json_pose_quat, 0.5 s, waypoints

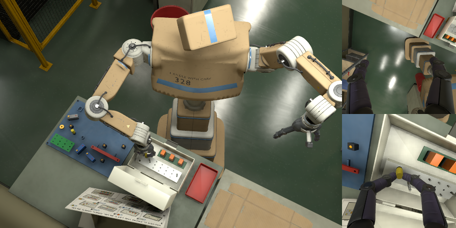R 346 -227 93, 0 0 -100, 10 100 0, 8, tips 0 -12 145, 0 13 145. L 378 373 517, 0 0 -100, 0 -100 0, 126, tips 0 75 146, 0 -74 147. Base. Camera 882 -37 1718, -43 -5 -90, -8 100 -1
{"right": {"position": [0.346, -0.227, 0.093], "rotation": [0.001, -0.049, -0.999, 0.001], "gripper": 0.008, "thumb": [0.000, -0.012, 0.145], "index": [0.000, 0.013, 0.145]}, "left": {"position": [0.378, 0.373, 0.517], "rotation": [0.000, 1.000, 0.000, -0.001], "gripper": 0.126, "thumb": [0.000, 0.075, 0.146], "index": [0.000, -0.074, 0.147]}, "base": [0.000, 0.000, 0.000]}

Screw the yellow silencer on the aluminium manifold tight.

{"right": {"position": [0.345, -0.225, 0.093], "rotation": [0.001, -0.095, -0.996, 0.003], "gripper": 0.015, "thumb": [0.000, -0.016, 0.145], "index": [0.000, 0.017, 0.146]}, "left": {"position": [0.378, 0.374, 0.517], "rotation": [0.001, 1.000, 0.000, 0.000]}}
